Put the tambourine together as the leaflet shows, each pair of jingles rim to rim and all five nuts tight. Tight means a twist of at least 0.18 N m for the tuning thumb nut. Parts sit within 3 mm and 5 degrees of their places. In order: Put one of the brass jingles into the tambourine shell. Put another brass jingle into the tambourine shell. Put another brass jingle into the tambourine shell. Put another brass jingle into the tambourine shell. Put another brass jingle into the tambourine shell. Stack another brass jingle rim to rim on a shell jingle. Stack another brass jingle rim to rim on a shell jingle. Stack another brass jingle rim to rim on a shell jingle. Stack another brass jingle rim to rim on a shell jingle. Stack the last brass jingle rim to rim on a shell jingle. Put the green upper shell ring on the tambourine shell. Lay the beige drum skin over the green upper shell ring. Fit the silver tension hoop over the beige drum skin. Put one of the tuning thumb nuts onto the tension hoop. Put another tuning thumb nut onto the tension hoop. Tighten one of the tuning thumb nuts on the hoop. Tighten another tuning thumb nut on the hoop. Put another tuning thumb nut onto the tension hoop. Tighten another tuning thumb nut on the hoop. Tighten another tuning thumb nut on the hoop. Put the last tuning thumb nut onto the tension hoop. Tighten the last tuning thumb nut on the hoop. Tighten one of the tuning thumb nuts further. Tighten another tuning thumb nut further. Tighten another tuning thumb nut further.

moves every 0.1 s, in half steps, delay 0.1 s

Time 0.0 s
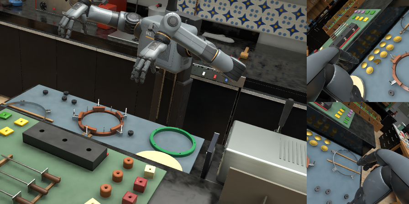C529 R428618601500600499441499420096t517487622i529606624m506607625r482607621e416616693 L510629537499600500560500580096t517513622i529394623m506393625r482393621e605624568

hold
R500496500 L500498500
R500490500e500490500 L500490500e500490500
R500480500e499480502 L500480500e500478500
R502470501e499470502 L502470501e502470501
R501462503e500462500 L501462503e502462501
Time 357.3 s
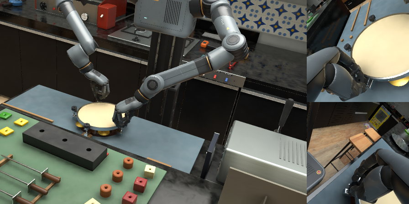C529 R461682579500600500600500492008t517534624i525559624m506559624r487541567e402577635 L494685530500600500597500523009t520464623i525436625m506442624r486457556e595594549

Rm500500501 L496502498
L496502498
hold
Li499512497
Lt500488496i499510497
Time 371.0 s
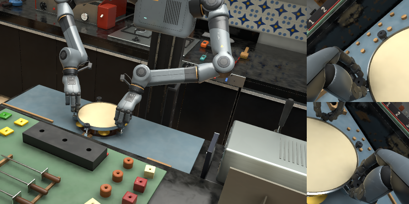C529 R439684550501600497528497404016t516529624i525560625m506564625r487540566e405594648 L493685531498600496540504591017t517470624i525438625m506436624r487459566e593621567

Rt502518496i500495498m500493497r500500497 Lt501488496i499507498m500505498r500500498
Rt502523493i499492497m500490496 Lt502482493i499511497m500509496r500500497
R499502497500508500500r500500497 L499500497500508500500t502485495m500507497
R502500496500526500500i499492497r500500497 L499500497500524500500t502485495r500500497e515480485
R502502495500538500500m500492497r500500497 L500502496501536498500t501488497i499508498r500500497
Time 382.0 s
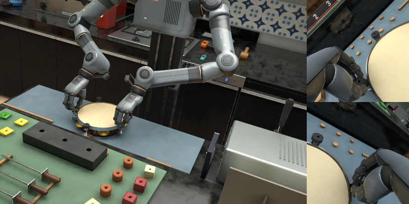C529 R440684549498600497432497427009t517536622i525559623m506564624r487541559e423623652 L493685530498600497557504582013t519467622i525437624m506438623r487459559e596618565

R496500498499522502500t502515495m500490497r500501499 L500500496500522500500t500484495r500499499
Rm500489496r500501499 L497502497t500483495i499511497r500499499
R496500500500502500500t504518494i500497499m500487495r500501499 Lr500499499
hold
Lt500485496i499508498m500504499
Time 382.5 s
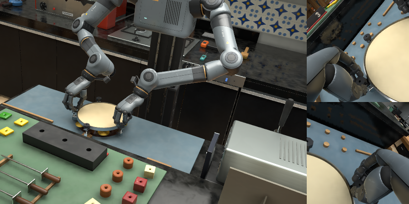C529 R440684549497600497420496440011t515534622i525558623m506566625r486542557e427627650 L494685530497600497570504571015t519469623i525436625m506440623r486458557e598614562

L498502499500494500500t500494498i500503499m500501499
L498502499500486500500t500499500i500500499m500500499e494506504
L498502499501482498500t500500499i500499500m500499500
L498500499501480498500i500501500
L497494501500474500500t500499499i500499500m500499500
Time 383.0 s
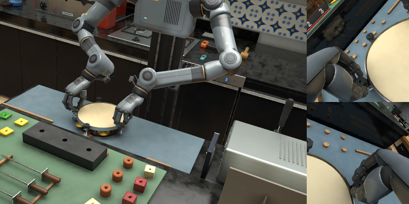C529 R440684549497600497420496440013t515533623i525558623m506567625r486543556e427627649 L494685529498600497564503577020t519472624i525434625m506438623r486457557e597615563

L499486502500466500500t500502500i500496500m500496500
L497484503498460499500t500507500i501492499m500490500r500502504
L497486503498454499500t499507501i501493500m500491501r500501505
Rt505520493i500498499 L499488502500450500500t498504500i500496500r500501505e465524515
L499488502500452500500r500501506e462518511
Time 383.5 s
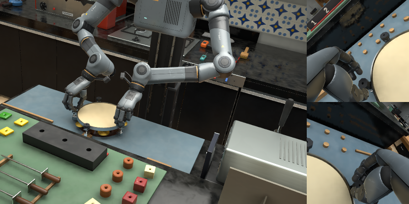C529 R440684549497600497420496440013t515533623i525558623m506566625r486543556e427627649 L494682530499600497535503594034t518478623i526427624m506429624r487459560e592622567

L497494501498470499500t499500500i500501500m500499500
hold
Lr500500502
Lr500500501
hold
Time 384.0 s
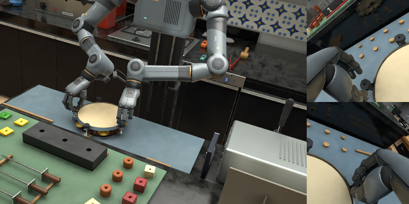C529 R440684549497600497420496440013t515533623i525558623m506567625r486543556e427627649 L494681530500600496513504599036t517480624i526427625m506427624r487460566e587624569

hold
L497500501
L495500502
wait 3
Lt500501500i500498500
Lt500508501i501490502m500508496
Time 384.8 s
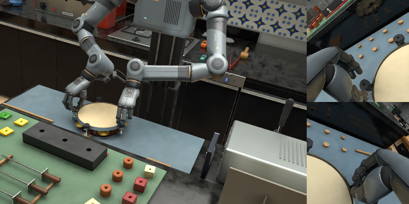C529 R440684549497600498420496440013t515533623i525558623m506566625r486543556e427627649 L493681530500600496513504599036t517480624i526427625m506427624r487460567e586624569

Lt500520501i502480502m500521480
Rt506520493i500499500m500485494 Lt500526499i502473499m500527462
Lt500523498m500518458
Lt500516497i501488497m500507474
hold
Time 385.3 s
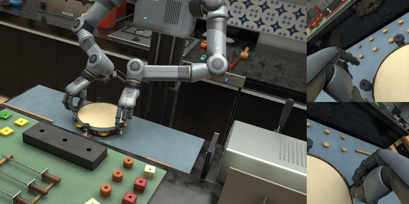C529 R440684549497600497420496440013t516533623i525558623m506566625r486543556e427627650 L493681530500600496513504599065t517508623i529398625m506456581r487460567e586624569

Lt500503499m500500497
Lm500500498
Lt500495502i499510502
L500498500t500489502i498516502
Li498515501
Lt500489500i499511499
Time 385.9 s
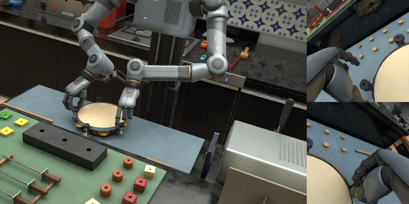C529 R440684549497600497420496440013t516533623i525558623m506566625r486543556e427627650 L493681530500600496513504599061t517508623i528404625m506456575r487460567e586624569

Lt500489500i499510500
Lt500489500i499512500
Lt500488500i499512500
Lt500489500i499511500
Lt500491500i500505500
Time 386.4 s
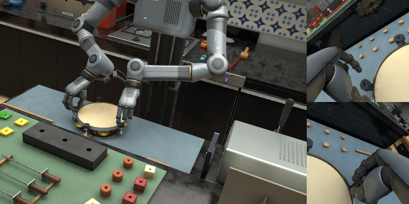C529 R440684549497600497420496440013t516533623i525558623m506566625r486543556e427627650 L493681530500600496513504599034t517490624i526424625m506456575r487460567e587624569

Lt500492500i500504500
Lt500496500i500501500
Lt500498499i499507498m500500499
Lt500499500i500501500m500501500
Lt500497500i500502500m500501500
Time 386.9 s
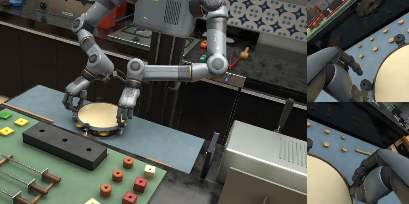C529 R440684549497600497420496440013t516533623i525558623m506566625r486543556e427627650 L493681530500600496513504599019t517480623i525433624m506456574r487460567e587624569

Lt500490498i499507498m500500498r500500498
Lt500499500i500499500m500499500r500500501
Lt500500501i500496501r500500501
Rm500484493 L498502499t500503501r500500501
hold
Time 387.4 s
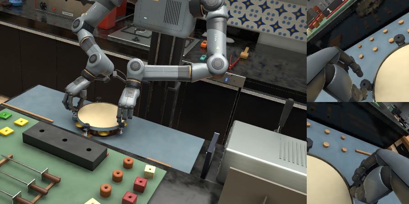C529 R440684549497600497420496440013t516533623i525558623m506566625r486543556e427627650 L493681530500600496513504599015t517476623i525433624m506456574r487460567e587624569

hold
L499502502
L499504502
L498510499
L498514499
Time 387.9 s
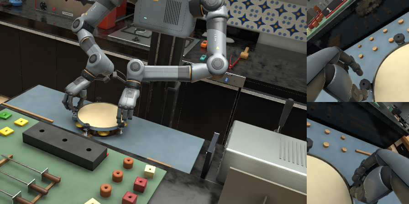C529 R440684549497600497420496440013t516532623i525558623m506566625r486543556e427627650 L493682530500600496513504599017t517477624i525431625m506456575r487460567e587624569

L499516502
L499516502
L497512501
hold
Rt501516494i500495498m500489496
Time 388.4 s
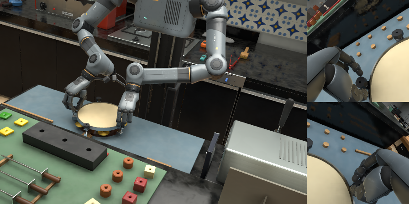C529 R440684549497600498420496440008t519537622i525558623m506564624r486543556e427627650 L493685530500600496513504599017t517477624i525431625m506456575r487460567e586625570

Rt498512496 L498500499
Rt497507497
Rt497508497
hold
Rm500489496 L500502500
L498506499t500497500i500503500
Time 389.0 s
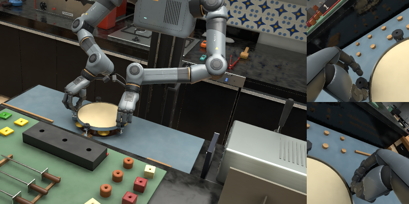C529 R439683548497600497420496440000t522543620i524555622m506563624r486543556e427627649 L493686530500600496513504599017t517477624i525431625m506456575r487460567e586625570

Lt500491500i499509500
Lt500495500i500505500
Lt501493498i500506498m500500499r500500499
Lt502483495i499514494m500500497r500500497
Lt503473490i498523489
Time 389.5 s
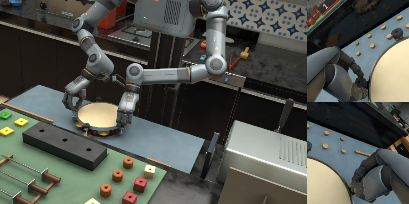C529 R439683548497600497420496440001t522542620i524555622m506564625r486543556e427627649 L493686530500600496513504599011t517473624i525437625m506456574r487460566e586625570

L498498499500502500500t503473490i498523489m500500497r500500497
L498498499500516500500t504471490i498525489m500500497r500500497
L499498497500532500500t504472490m500500497r500500497
L499498497500538500500m500500497r500500497
L502500496500538500500i498524489m500500497r500500497e530474478
L502500496500538500500
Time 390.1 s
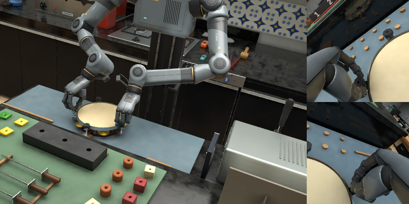C529 R439683548497600497420496440001t522542621i524555622m506565625r486543556e427627649 L493686530499600497531503595008t516472623i525439624m506456569r487460561e590623568

L502500495500538500500m500500497r500499498
L502500495501538498500
L502500495501536498500
L502500495500524500500t499472490m500499498r500499499
hold
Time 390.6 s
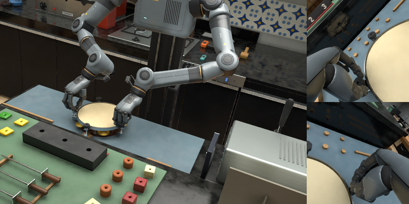C529 R439683548497600497420496440001t522542621i524555622m506564625r486543556e427627649 L493686530498600497563503577008t520471623i525439624m506456565r487459558e596616563

hold
R498500499500500500500 L498500499500500500500
hold
hold
Rt499507497i500496499 Lt502477491i499517492r500499499
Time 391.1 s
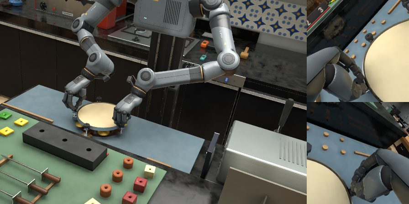C529 R439682548497600496420495440000t519547619i524556622m506559623r486543556e427627649 L492686531497600498564503577000t518463622i524449621m506455563r487458557e596617563

Rm500493498 Li499511495
Rm500494498 Lt504483493
R511506496t501503499 L511504485
L511504485
R509506500503496499500t501502499 L512504483499496497500t505484493i500507496
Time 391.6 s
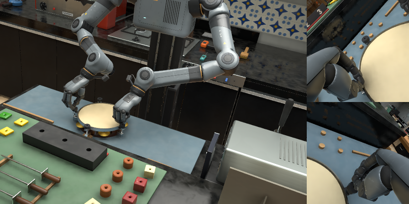C529 R438682549497600496420495441000t517549618i524557623m506557623r486543556e427627649 L491686532497600498565504576000t514459621i523456618m506455563r486457556e596616563

R508512501504488500500t500494502i500501500m500500499r500499503 L514502482499490497500t504494498i500497501m500501504r500501503
R507514503504482500500t500486505i500503501m500503501r500500506 L515502481498482499500t503504501i501488505m500500506r500503506
R506512505503478499500t499475506i501511501m500512501r500498509 L515500481498478499500t502516503i502477507m500502508r500501506
R507508503503476499500t499477507i500505501m500507502r500498507 L515494485499480497500t501510502i502484506m500501508r500501506
R505504504503474497500t499469507i501508501m500509501 L509480500t496515501i501487502m500500505r500500505
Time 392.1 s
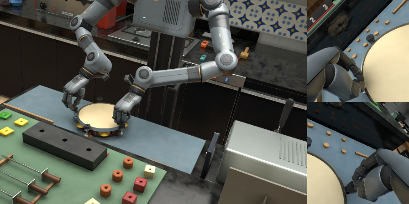C529 R438682549496600496427495432000t518547618i525562624m506561624r487542562e425625651 L492685530497600497556504583000t520464622i524443623m506456569r487459562e595618565

R502504505503470497500t499466504i501507500m500507500r500500502 L500470515500506500500t498511500i501492500m500499503
R501504507501462498500t499466502 L499478530500532500500t500507500i501493500m500500501r500500502
R497500507498456499500t499481500e466458518 L497490545500556500500t500502500i500497500e533462480
R498494505500454500500t500504500 L498496549500564500500e529454474
R499494502501456498500t500512500i500501500 L501500547503564499500i500501500
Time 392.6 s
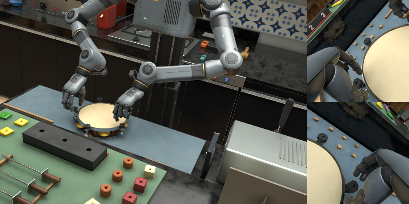C529 R438682549498600497452496412048t517507623i526572624m506572624r487540567e417617655 L493680536498600497570504572021t517479623i526428625m506456575r487459567e600614563

R498494499499456497500t500512500 L504502546503566499500
R498494499498454499500 L501500547502566501500
R498496499500454500500 L500500548503566499500
R498496499501456498500 L500500548503566499500e471418452
R498496499501456498500 L501502547503564499500e453404448
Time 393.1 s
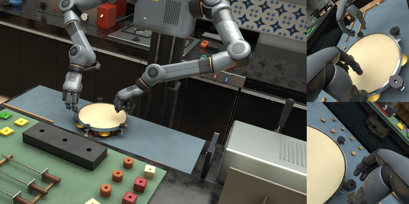C529 R438680549499600496494496400036t517520624i526573624m506573624r487540567e409605656 L493680549497600499598503518020t517479623i526429625m506456575r487459567e602600554

R498494499501462498500 L502502545503562499500e428398450
R498496499501478498500 L503502543503558499500e405390457
L502502540503554499500e373374469
R499500502500500500500e500500500 L501504538501548498500e348376491
Re500498500 L503508532498540499500e349398513
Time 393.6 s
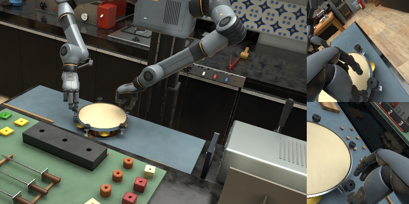C529 R438679549501600497520497402036t517520624i526573624m506573624r487540567e405595652 L493681561496600502592504461020t517479623i526429625m506456575r487459567e581572543

L504506521501526498500e393440520
L503504508501512498500e453478512
hold
hold
hold
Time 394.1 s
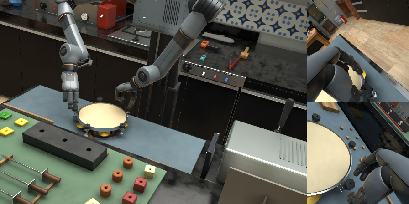C529 R437679549501600497520497402036t517520624i526573624m506573624r487540567e405595651 L493682566497600502582504443020t517479623i526429625m506456575r487459567e560559545

R499500502
hold
R497500503
hold
R502500501
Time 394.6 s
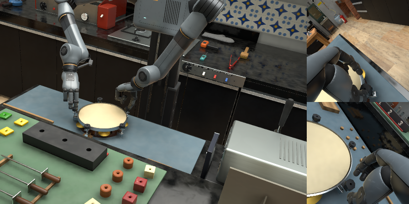C529 R437679549500600497520497402036t517520624i526573624m506573624r487540567e405595652 L493682566497600502582504443020t517479623i526429625m506456575r487459567e560558545

hold
hold
hold
Rt500495501i501506502m500494497
Rt500484501i502517502m500483485
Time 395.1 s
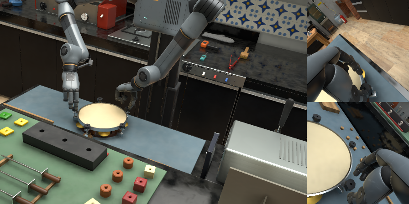C529 R437679549500600497520497402036t517520624i526573624m506573624r487540567e405595652 L494682566497600502582504443020t517479623i526429625m506456575r487459567e560558545

Rt500475500i502526500m500473467
Rt500475498i502524497m500479461
Rt500482497m500490469
Ri501506498m500497487
Rt500496499m500499494
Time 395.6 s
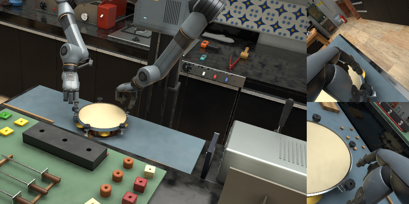C529 R437679549500600497520497402067t517490623i529604624m506544579r487540567e405595652 L494682566497600502582504443020t517479623i526429625m506456575r487459567e560558545

Ri500501500m500500497
hold
Rm500501499
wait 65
R500500500500498500500t500502501i500498501 Li500501500
R504498495500490500500t500507502i499489502 L507504494500502500500t500498500i500503500
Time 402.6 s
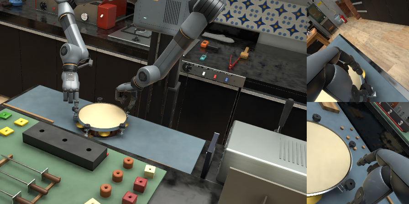C529 R437679549500600497520497402071t517487622i529605624m506544575r487540567e405595652 L494682566497600502582504443020t517479623i526429625m506456575r487459567e560558545

R506498492500484500500t500512501i498484501 L513508491500504500500t501493499i500508498m500500498r500500498
R503500493t500511501 L508514493500504500500t500498500i500502500m500499500r500501500
R502502496500496500500t500512500i499491499 L503518497i500498500m500500501
Rt500511500i499490500 L502512501500502500500t499502501m500500501r500500501
R501502503t500512500i499487500 L500504500
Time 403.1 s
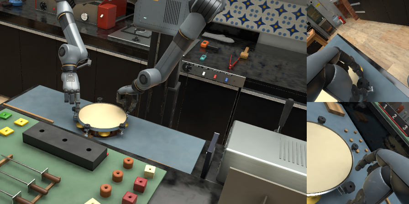C529 R438679548501600497528497404048t517501624i527588625m506544575r487540567e404593649 L495685564497600502581503441016t517476623i525433625m506456575r487460566e558559545

R501504503t500511500i499488500
R499506502t500510500i499489500
R500510500t500508500i500495500
R500514500t500507500i500496500
R500516500t500500499i500496499
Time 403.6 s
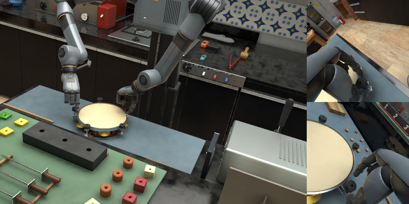C529 R438681548501600497528497404023t517518624i526571625m506544575r487540567e405594649 L495685564497600502580503441017t516477624i526431625m506456575r487460567e557560545

R502514501t500506499i499489498m500500498r500500498
R502508501t500499500i500501500m500499500r500499500
R500502500t501508499i500496499m500500499r500500499
Rt500501500i501505501m500500501r500500501
hold
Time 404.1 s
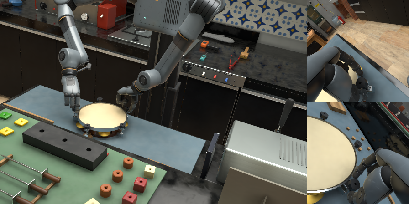C529 R438684548501600497528497404016t517523623i525566624m506543574r487540566e405596648 L495685564497600502580503441017t516477624i526431625m506456575r487460567e557560545

hold
hold
L502500501
R503498499
hold
R501500498
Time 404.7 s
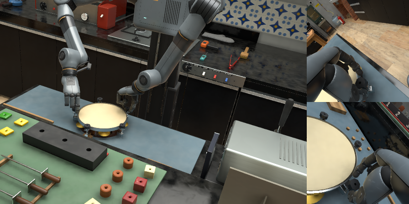C529 R439684548501600497528497404016t517524623i526570625m506544575r487540567e405596648 L496685564497600502580503441017t516477624i526431625m506456575r487460567e557560545

hold
L501500498
hold
R502500501500502500500
R502502501500504500500 L500504500
R501504503t500505500i500495500 L501504498t501492499i500504500
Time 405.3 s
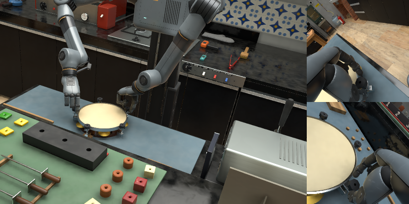C529 R439684548501600497528497404016t517524623i526570625m506544575r487540567e405596648 L496685564497600502580503441017t516477624i526431625m506456575r487460567e557560545

Rt500510500i499489500 Lt500487499i499510500
Rt500511500i499488500 Lt500491500i499511500
Rt501504500i500496499 Lt500496500i499505500
Rt502515496i499486495m500500498r500500498 Lt501499499
R501502498t503524492i498478490m500500497r500500497 Lt502489496i499510496m500500499r500500499
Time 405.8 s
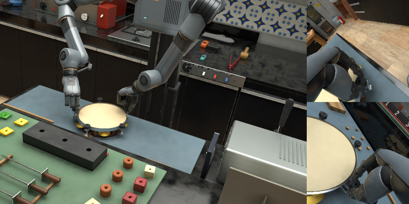C529 R439684548501600497526497404006t516530624i525561625m506544575r487540567e406597649 L496686564497600502580503441006t516470624i525438625m506456575r487460567e557560545

Rt503529488i498474487m500500497 Lt502478492i498520491m500500497r500500497
Rm500500497r500500497 Lt503471488i498527487
R501500498500508500500m500500497r500500497 L498500499500508500500t504471489m500500497r500500497
R501500498500524500500t505527489i498475488m500500497r500500497 L498500499500524500500t505473490m500500497r500500497
R501500498500534500500t507527489m500500497r500500497 L496500498499536502500m500500497r500500497e458494516
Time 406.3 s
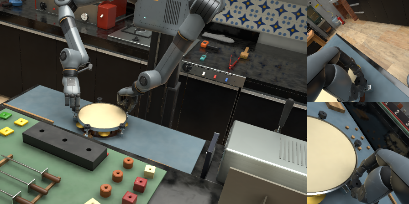C529 R439684548500600497521497402003t513532623i525559624m506544570r487540562e407601651 L496686564497600503577504437003t514468623i525440624m506456571r487460563e552559547

R498500499498536499500 L496500500500538500500m500500497r500500497e487510505
R501500498499538502500t510527490m500500497r500501497 L496500498500538500500e493520501
R501500498499538502500 L499500497500540500500t507472489m500500497r500499497e488520503
R499500497500538500500t513527490m500500497 L498500499500540500500e484516506
R498500499500538500500t515528490m500501498r500501499 L496502498500540500500m500500497r500499498e481518507
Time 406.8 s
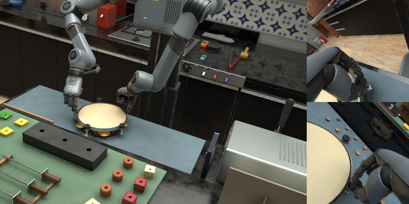C529 R439684548500600496490496401002t507532622i525558624m506544566r487541558e412610655 L496686565498600503553504415005t514469623i525439625m506456567r487459559e549562548

R498498499499530502500t517527490i498477489m500501498 L498500499501532498500
R498500499 L498502499m500499498r500499499
Rt518526491i498478490r500501499 L498502499500504500500
Ri498478490
Rt519526491i498478490
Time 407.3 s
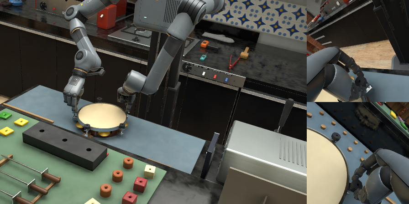C529 R439684548499600496470496405004t506531622i525559624m506545563r486542557e417615656 L496686565499600504534504406008t516471624i525437625m506455564r487458557e546564550

R497500501502496501500t510513497i499488495 L498502499500496500500t502484496i499515495e514504493
R496500500503486499500t499501500i500499500 L500500500500488500500t500499500i500501500e527508488
R496500500501476498500t499500500i500500499 L500500500500482500500t500501500i500499500e535510485
R496500500500472500500t499499500i500501500 L500500500500480500500t500501500i500499500e538508484
R496498500500476500500t500499499 L498498499500474500500t501501500i500499500
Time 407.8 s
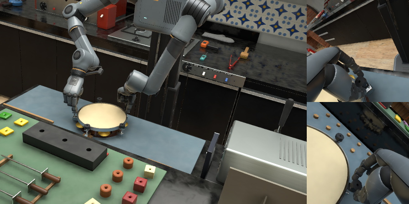C529 R439684548499600496481496402008t506528623i525561625m506545563r486543556e414612656 L496686565499600503542504409011t515473624i525436626m506455564r486458557e551565547

R497494501500482500500t500498499i500501500 L498498499499462502500t501502500i500498500
R499486502500490500500t505493500i501508500m500499504r500498504 L503498499499452502500t502506499i501494499m500501504r500501504
R504480502t507492501i501511499m500500506r500499505 L504498500500450500500t501505499i500495499m500500506r500501505
R508478493500492500500t507497501i500506500m500500506r500499505 L504500500500452500500t501502500i500498500m500500506r500501505
R514480478500480500500t505499501i500502500m500500506r500499506 L504504502499452502500t500499500m500500506r500501505
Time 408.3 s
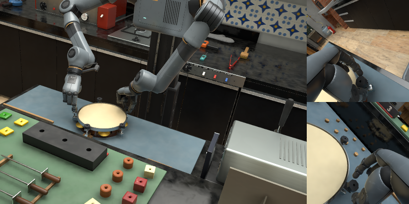C529 R438682548499600496494496400018t510522623i526569625m506544567r487541559e411607655 L495685564498600503572503431018t516478623i526431625m506456567r487459560e564567543

R523486464501464498500t504500500m500500505r500499505 L503504499499462502500i500501500m500501505r500501505
R528496453501446498500m500499504r500499504 L501502498500482500500
R529500450501438498500 Lm500500502
R527500451501440498500m500500501
R524500452500442500500
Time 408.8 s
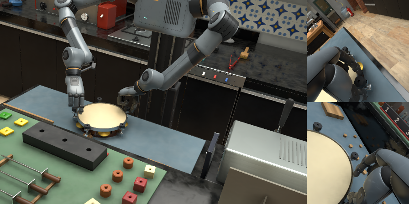C529 R446679537501600497538497408020t516521623i526571625m506543574r487540566e407595635 L496686564497600502588503453017t517477623i526431625m506456574r487460566e576573543

R526498452500444500500
R529496454500444500500
R533498451500438500500
R534500449501436498500
R531504455501448498500
